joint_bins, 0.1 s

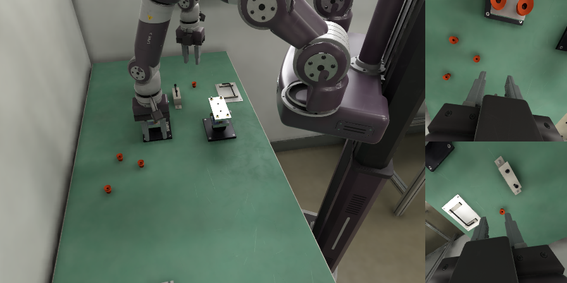R joints -1 45 19 82 -1 34 -93, 512 -182 975, -1 -1 -100, 100 8 -1, 35. L joints 4 51 6 103 0 20 -64, 465 220 947, 0 0 -100, -86 -51 0, 40. Torso joints 830. Base. Camera 74 808 1554, 25 -69 -68, -94 -34 -1

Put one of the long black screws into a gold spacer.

123 135 126 121 131 131 116 86 128 128 128 128 128 128 128 108 128 128 128 128
